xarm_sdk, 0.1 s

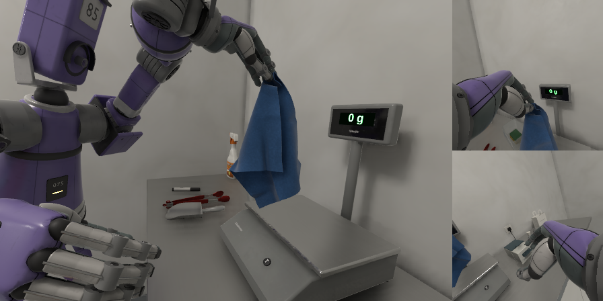R 539 -173 1141, 44 75 -50, 90 -38 22, 55, tips 15 12 124, 21 82 125, 4 82 125, -12 82 122. L 608 109 1372, 53 45 -72, 2 -85 -52, 0, tips 15 -42 123, 22 -54 126, 4 -51 124, -13 -48 122. Camera 713 -320 1290, -40 90 -17, 91 41 4
right.set_servo_cartesian([539.2, -172.7, 1140.6, 155.8, -57.1, 87.9])
right.set_gripper_position(489)
right.move_thumb(14.5, 11.6, 124.0)
right.move_index(21.0, 81.8, 125.4)
right.move_middle(4.0, 81.9, 125.3)
right.move_ring(-12.4, 82.4, 121.7)
left.set_servo_cartesian([608.3, 108.6, 1371.5, -144.2, -27.4, -17.3])
left.set_gripper_position(0)
left.move_thumb(15.5, -42.2, 123.0)
left.move_index(22.0, -54.2, 125.7)
left.move_middle(4.4, -50.9, 124.1)
left.move_ring(-12.8, -48.0, 121.9)

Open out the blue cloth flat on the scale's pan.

right.set_servo_cartesian([539.0, -172.7, 1140.7, 155.8, -57.1, 88.0])
right.set_gripper_position(492)
right.move_thumb(14.6, 11.3, 124.0)
right.move_index(21.0, 82.1, 125.5)
right.move_middle(4.0, 81.4, 124.8)
right.move_ring(-12.5, 82.3, 121.7)
left.set_servo_cartesian([608.6, 108.8, 1371.9, -144.0, -27.6, -17.5])
left.move_thumb(17.1, -59.5, 115.6)
left.move_index(20.2, -41.1, 120.4)
left.move_middle(4.6, -46.7, 122.1)
